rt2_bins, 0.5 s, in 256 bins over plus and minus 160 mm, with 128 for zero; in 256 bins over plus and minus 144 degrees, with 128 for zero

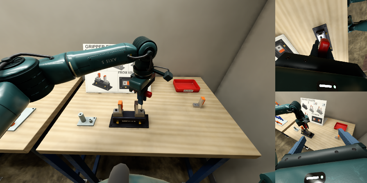R 263 -337 382, 82 36 -45, 45 -89 10, 110. L 449 -75 149, 1 0 -100, -76 65 0, 17. Base. Head -8 39. Camera 114 -11 469, 77 -10 -63, -13 -99 0

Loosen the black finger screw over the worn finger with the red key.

0 128 128 128 128 128 128 0 130 128 128 128 128 184 254 128 128 128 128 128
